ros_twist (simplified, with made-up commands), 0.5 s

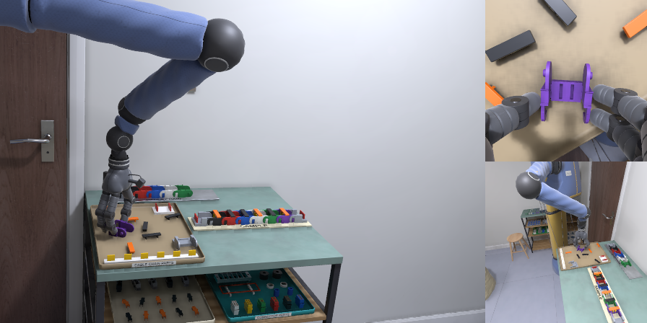R 491 -313 38, 0 0 -100, -98 -19 0, 57, tips 0 -40 176, 15 39 178, -15 39 178. Base. Camera -618 -1371 717, 83 48 -29, 52 -85 10

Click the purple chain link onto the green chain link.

twist: {linear: {x: -0.002, y: 0.000, z: 0.019}, angular: {x: 0.00, y: 0.00, z: 0.00}}
gripper: {position: 0.038}
thumb: {thumb_x: 0.000, thumb_y: 0.023, thumb_z: -0.004}
index: {index_x: 0.000, index_y: -0.014, index_z: -0.003}
middle: {middle_x: 0.000, middle_y: -0.017, middle_z: -0.004}
cmd_vel: {linear: {x: 0.000, y: 0.000}, angular: {z: 0.000}}
